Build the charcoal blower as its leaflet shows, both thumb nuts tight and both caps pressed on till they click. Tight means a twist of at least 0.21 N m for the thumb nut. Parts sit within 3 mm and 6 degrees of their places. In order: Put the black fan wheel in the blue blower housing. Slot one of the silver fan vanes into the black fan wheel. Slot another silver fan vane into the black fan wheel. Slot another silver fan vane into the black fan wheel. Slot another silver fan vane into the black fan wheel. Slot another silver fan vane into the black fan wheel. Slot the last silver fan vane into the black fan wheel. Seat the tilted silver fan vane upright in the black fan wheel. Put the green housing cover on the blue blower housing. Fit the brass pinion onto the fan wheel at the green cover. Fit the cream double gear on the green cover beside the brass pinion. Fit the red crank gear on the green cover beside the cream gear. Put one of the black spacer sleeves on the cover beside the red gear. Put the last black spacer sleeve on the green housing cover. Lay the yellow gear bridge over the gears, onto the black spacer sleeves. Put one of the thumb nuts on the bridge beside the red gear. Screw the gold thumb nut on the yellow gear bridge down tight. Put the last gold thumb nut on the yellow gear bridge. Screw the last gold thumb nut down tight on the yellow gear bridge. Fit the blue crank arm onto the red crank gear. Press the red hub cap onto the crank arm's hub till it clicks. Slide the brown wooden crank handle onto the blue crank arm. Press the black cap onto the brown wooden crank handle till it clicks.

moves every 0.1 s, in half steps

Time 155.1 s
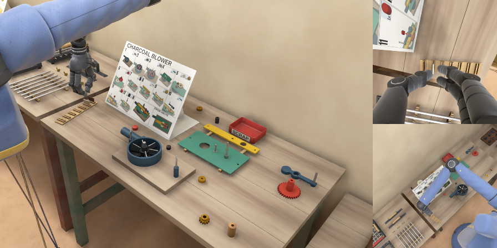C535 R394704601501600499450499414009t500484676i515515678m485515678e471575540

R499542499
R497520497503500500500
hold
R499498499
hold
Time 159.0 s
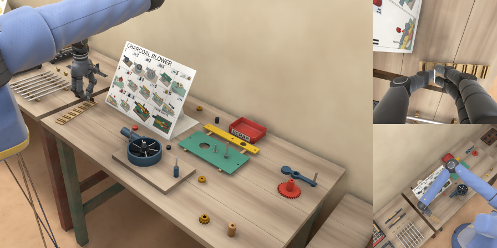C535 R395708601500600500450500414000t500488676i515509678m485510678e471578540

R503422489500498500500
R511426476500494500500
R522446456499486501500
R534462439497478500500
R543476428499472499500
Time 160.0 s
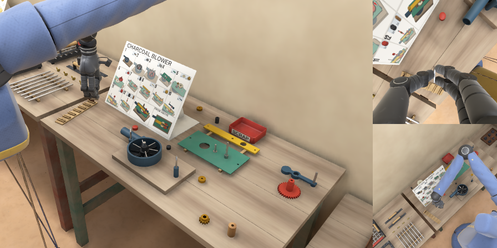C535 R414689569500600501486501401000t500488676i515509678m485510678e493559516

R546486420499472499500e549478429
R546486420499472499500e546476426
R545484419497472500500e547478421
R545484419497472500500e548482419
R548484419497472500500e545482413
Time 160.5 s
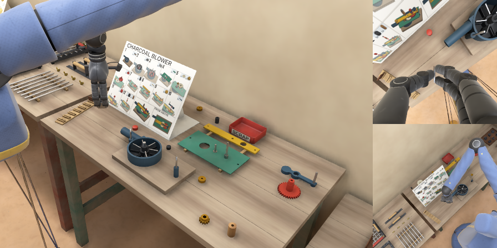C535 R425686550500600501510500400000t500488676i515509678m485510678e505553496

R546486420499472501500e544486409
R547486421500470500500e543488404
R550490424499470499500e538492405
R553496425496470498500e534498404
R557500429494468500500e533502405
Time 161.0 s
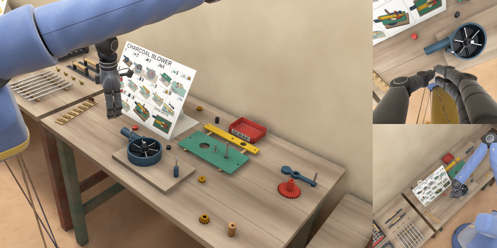C535 R441684527500600500539500408000t500488676i515509678m485510678e515550472

R561506431493466501500e530504405
R561508433492466500500e525506406
R562510435493468498500e521510408
R559510438494468500500e518510410
R553518446494470500500
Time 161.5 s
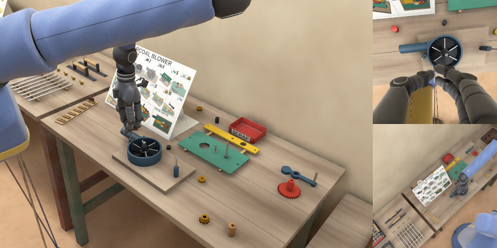C535 R458687510500600495565496424000t500488676i515509678m485510678e522551447

R543534455496478498500
R530548470497486497500
R513560485
R502556496e508544506
R497544500e507534507
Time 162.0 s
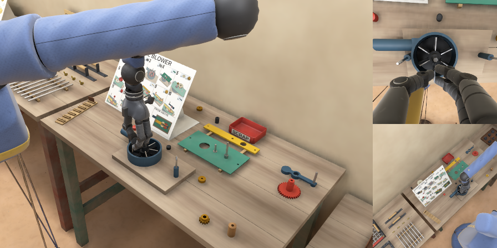C535 R464701504501600493571494430000t500488676i515509678m485510678e525561442

R497524500e504522499
R497510500e503510494
hold
hold
R497496500500500500500
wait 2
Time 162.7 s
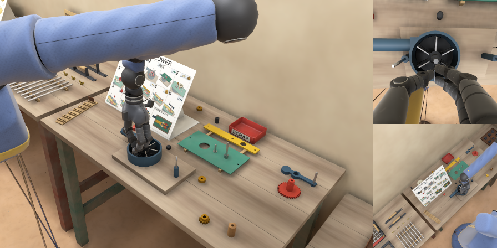C535 R464703504501600493571494430000t500488676i515509678m485510678e525563443

hold
hold
hold
R496498501
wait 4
R499500501501502499500
R499502501502504496500
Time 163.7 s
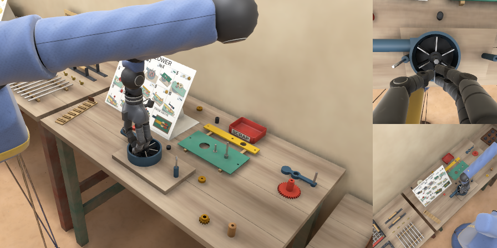C535 R463703504502600494571494429000t500488676i515509678m485510678e525563443

R499502501
R499502501
R497504500
R497504500
R497502500
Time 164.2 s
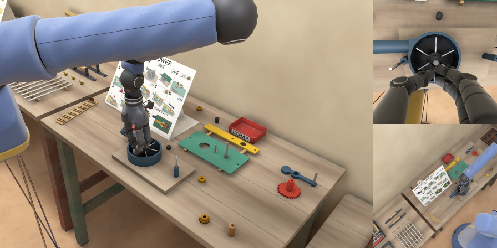C535 R464705505503600494570494429000t500488676i515509678m485510678e525564444

R497502500
R497502500
R499502501
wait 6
R497498500
R497500500t500508497i500495499
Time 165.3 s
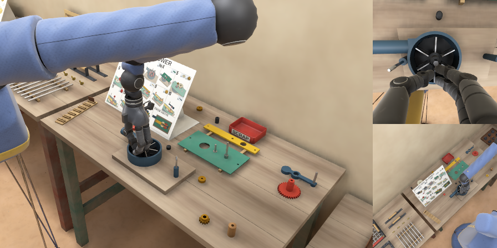C535 R464706504503600494570494429000t500488676i515509678m485510678e525565444

hold
hold
hold
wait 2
R497498500
Rt500507497i500494497
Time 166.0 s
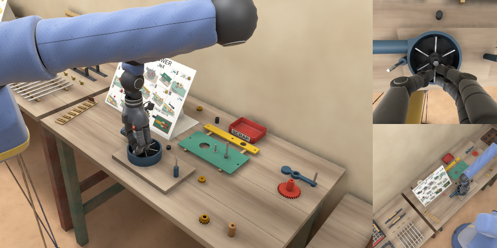C535 R464706504503600494570494429000t500489676i515509679m485510678e525565444

R497500500
R499502501
hold
R497500500
R497500500
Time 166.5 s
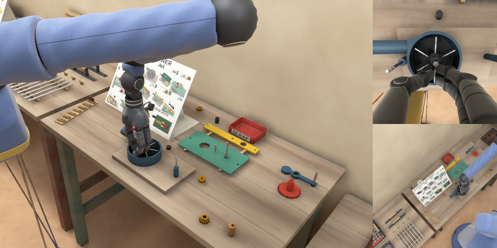C535 R464707504503600494570494429000t500489676i515509678m485510678e525566444

R497502500
hold
R497502500
R497502500
hold
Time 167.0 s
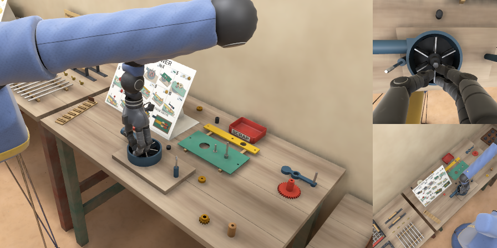C535 R464707504503600494570493429000t500489676i515510678m485509677e526566444

R497498500
hold
R497498500
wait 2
Ri500493497m500496499
hold
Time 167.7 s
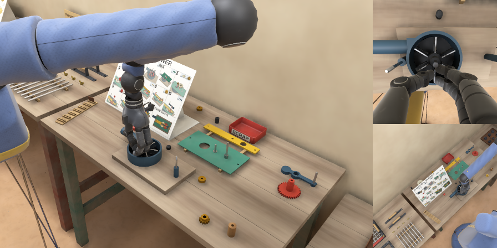C535 R464707504503600494570494429000t500489676i515510678m485510677e526566444

R497496500
R497496500501500499500
R497496500504500496500
R497496500506500495500
R497496500506500495500
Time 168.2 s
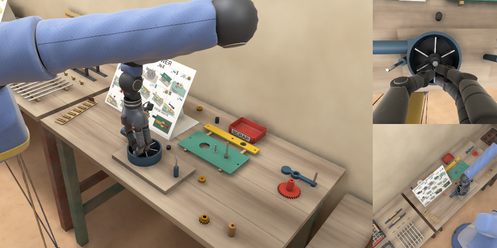C535 R464707504505600496570494428000t500489676i515509678m485510678e526566443

R499496501506500495500
hold
hold
hold
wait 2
R496498501
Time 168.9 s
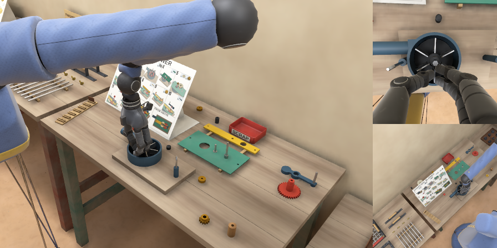C535 R464706504507600499569494428000t500489676i515509678m485510678e526566443

hold
R499500501
R499500501
R497500500
R497500500
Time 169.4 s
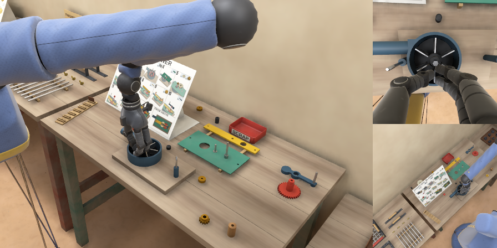C535 R464707504507600499569494428000t500489676i515509678m485510678e526567443

R499502501
hold
hold
R497500500
R499502501
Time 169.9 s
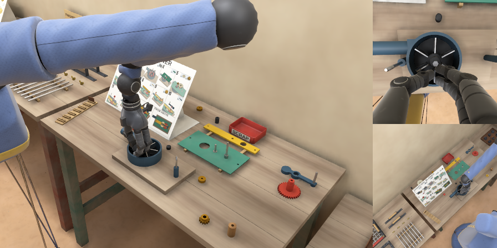C535 R464707504507600499569494428000t500489676i515509678m485510678e526567443

hold
hold
hold
R496500501
hold
R497502500
